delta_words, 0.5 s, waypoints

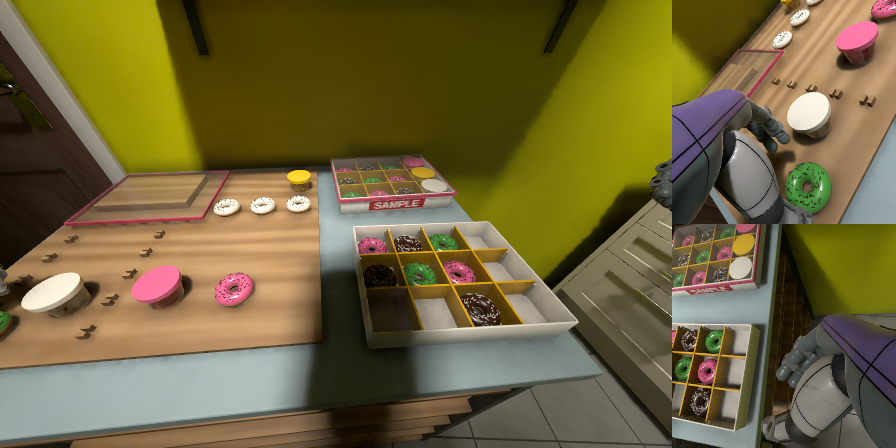R 420 138 218, -65 61 -46, -2 59 81, 39, tips 15 20 124, 21 74 125, 4 74 125, -12 75 122. L -468 251 132, 0 100 0, -44 0 -90, 69, tips 15 -5 124, 24 -89 126, 6 -89 125, -10 -40 66. Base. Camera 319, 0 65 76, 100 0 0

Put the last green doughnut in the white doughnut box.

R right 0t500500500i500500500m500500500 L left 5 down 7 near 2 tipaway 0 open 1t500500500i500501500m500500500r500501499 B500500500
